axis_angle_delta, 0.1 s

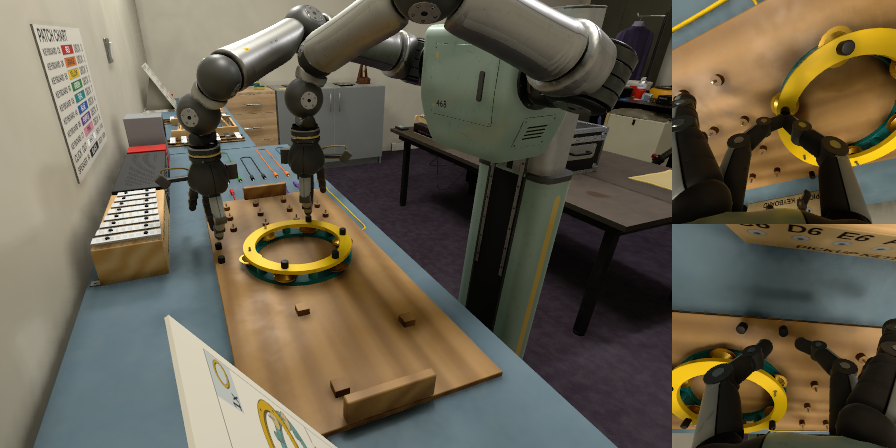R 676 -85 880, 0 -3 -100, 8 -100 3, 25, tips 0 -23 144, 23 103 129, 0 20 146, -23 101 131. L 476 -63 897, -1 0 -100, 50 86 -1, 0, tips 0 6 144, 23 -96 134, 0 -4 146, -23 -96 134. Base. Camera 769 685 1239, -39 -81 -43, -90 44 0

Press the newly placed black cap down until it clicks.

right position: 0.0 0.0 0.0; rotation: -0.99 -0.08 0.10 0.1; gripper: 2.5; thumb: 0.0 0.0 0.0; index: 0.0 0.0 0.0; middle: 0.0 0.0 0.0; ring: 0.0 0.2 -0.2
left position: 0.1 0.1 -0.2; thumb: 0.0 -2.6 -1.7; index: 0.0 0.7 0.5; middle: 0.0 4.0 -3.2; ring: 0.0 0.7 0.5
base: 0.0 0.0 0.0
